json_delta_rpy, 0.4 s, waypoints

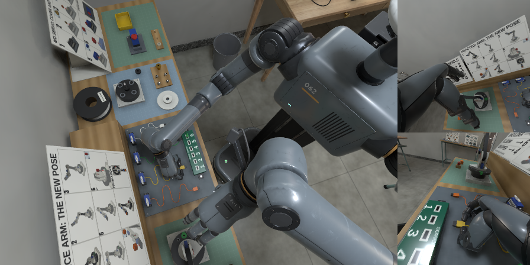R 474 -199 -2, -37 21 -90, 60 79 -6, 3, tips 18 31 107, 25 57 108, 6 44 74, -13 40 66. L 522 -21 462, 0 0 -100, -100 0 0, 96, tips 17 13 122, 29 -106 123, 6 -107 125, -18 -107 121. Camera 568 -50 993, -25 -21 -94, -75 66 5

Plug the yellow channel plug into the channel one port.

{"right": {"position": {"x": 1.0, "y": 0.0, "z": 8.8}, "rotation": {"roll": -0.9, "pitch": -2.1, "yaw": 0.0}, "grip": 0.00, "thumb": {"thumb_x": 0.9, "thumb_y": 9.1, "thumb_z": -4.0}, "index": {"index_x": -0.5, "index_y": -9.0, "index_z": -5.5}, "middle": {"middle_x": 0.0, "middle_y": 0.0, "middle_z": -4.1}, "ring": {"ring_x": 0.0, "ring_y": 0.0, "ring_z": -4.1}}, "left": {"position": {"x": 0.3, "y": -0.2, "z": 0.0}}}
